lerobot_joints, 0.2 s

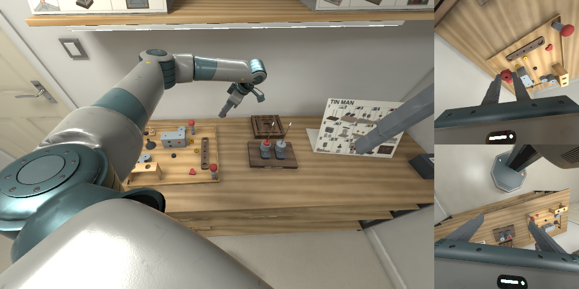R joints 104 36 -64 124 -59 99 -99, 410 -107 1360, -4 19 -98, -26 95 19, 128. L joints 81 40 -92 83 -111 104 -33, 654 405 1034, -11 45 -88, -97 -24 0, 32. Torso joints 864. Base. Head 36 51. Camera 118 46 1583, 50 37 -78, 59 -81 0
{"right_j1.pos": 104.0, "right_j2.pos": 36.0, "right_j3.pos": -63.6, "right_j4.pos": 124.1, "right_j5.pos": -58.9, "right_j6.pos": 99.4, "right_j7.pos": -98.6, "right_grip.pos": 100, "left_j1.pos": 80.9, "left_j2.pos": 40.2, "left_j3.pos": -92.4, "left_j4.pos": 82.7, "left_j5.pos": -111.3, "left_j6.pos": 104.3, "left_j7.pos": -33.4, "left_grip.pos": 25, "t1.pos": 863.9, "forward.pos": 0.0, "left.pos": 0.0, "turn_left.pos": 0.0, "pan.pos": 36.3, "tilt.pos": 50.9}

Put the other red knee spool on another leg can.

{"right_j1.pos": 104.1, "right_j2.pos": 36.0, "right_j3.pos": -63.5, "right_j4.pos": 124.1, "right_j5.pos": -58.8, "right_j6.pos": 99.5, "right_j7.pos": -98.6, "right_grip.pos": 100, "left_j1.pos": 83.4, "left_j2.pos": 34.7, "left_j3.pos": -93.8, "left_j4.pos": 84.8, "left_j5.pos": -112.9, "left_j6.pos": 103.5, "left_j7.pos": -40.5, "left_grip.pos": 17, "t1.pos": 863.2, "forward.pos": 0.0, "left.pos": -0.1, "turn_left.pos": 0.0, "pan.pos": 36.3, "tilt.pos": 50.9}
